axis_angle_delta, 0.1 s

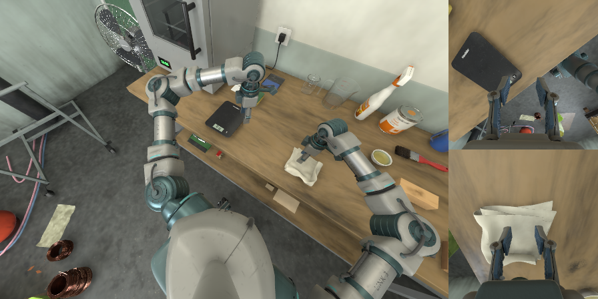R 548 -35 944, 0 0 -100, 100 10 0, 42. L 461 261 1081, 0 0 -100, -65 -76 0, 48. Base. Camera 83 45 1589, 34 31 -89, 66 -75 0

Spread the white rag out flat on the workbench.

right position: -0.1 0.0 -0.5; rotation: 0.65 -0.76 0.00 0.4
left position: 0.0 0.0 0.0
base: 0.0 0.0 0.0
